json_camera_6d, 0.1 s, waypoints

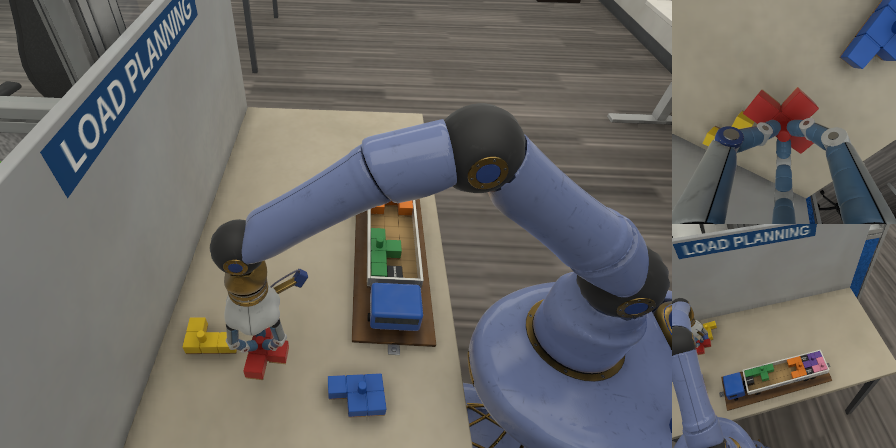R -133 204 765, -1 69 72, 8 72 -69, 10, tips 0 -13 146, 11 6 146, -12 6 146. Base. Camera 803, 1 -69 -72
{"arm": {"position": [-0.133, 0.204, 0.765], "rotation": [0.996, -0.053, 0.066, 0.084, 0.722, -0.686], "gripper": 0.010, "thumb": [0.000, -0.013, 0.146], "index": [0.011, 0.006, 0.146], "middle": [-0.012, 0.006, 0.146]}, "base": [0.000, 0.000, 0.000]}

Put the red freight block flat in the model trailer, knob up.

{"arm": {"position": [-0.096, 0.153, 0.751], "rotation": [0.959, 0.214, -0.187, -0.284, 0.688, -0.668], "gripper": 0.000, "thumb": [0.000, 0.002, 0.138], "index": [-0.008, -0.005, 0.133], "middle": [0.006, -0.004, 0.134]}, "base": [0.000, 0.000, 0.000]}
